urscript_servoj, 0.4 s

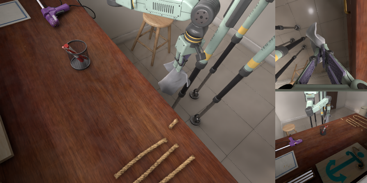R joints -15 85 -78 142 -84 102 36, 257 296 807, 1 -1 -100, 86 51 0, 5. Torso joints 587. Camera 409 791 1312, 0 -54 -84, -98 -16 10
servoj([-0.2577, 1.4751, -1.3685, 2.4715, -1.4646, 1.7813, 0.6287])
rq_move(244)
set_torso([0.587])

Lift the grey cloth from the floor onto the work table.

servoj([-0.1490, 1.7208, -1.3323, 2.4017, -1.2868, 1.6228, 0.3020])
rq_move(245)
